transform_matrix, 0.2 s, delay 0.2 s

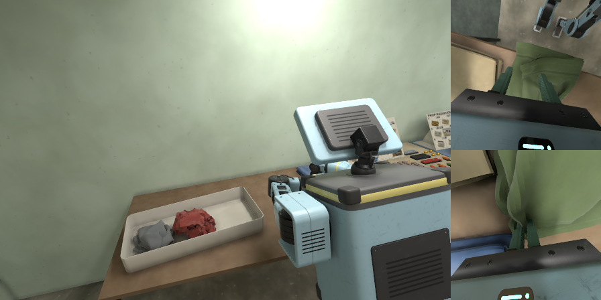R 636 -196 19, 5 1 -100, -2 100 1, 8. L 271 -143 88, -7 -8 -99, -4 100 -8, 54. Base. Camera -449 529 906, 91 -14 -40, -19 -98 -9
right matrix: -0.998 -0.022 0.051 0.636 -0.022 1.000 0.006 -0.196 -0.051 0.005 -0.999 0.019; gripper: 0.008
left matrix: -0.997 -0.044 -0.069 0.271 -0.038 0.996 -0.080 -0.143 0.072 -0.077 -0.994 0.088; gripper: 0.054
base: 0.000 0.000 0.000

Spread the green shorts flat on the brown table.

right matrix: -0.999 -0.020 0.050 0.635 -0.020 1.000 0.005 -0.196 -0.050 0.004 -0.999 0.016; gripper: 0.005
left matrix: -0.960 -0.275 -0.051 0.277 -0.274 0.961 -0.021 -0.145 0.055 -0.007 -0.998 0.060; gripper: 0.046
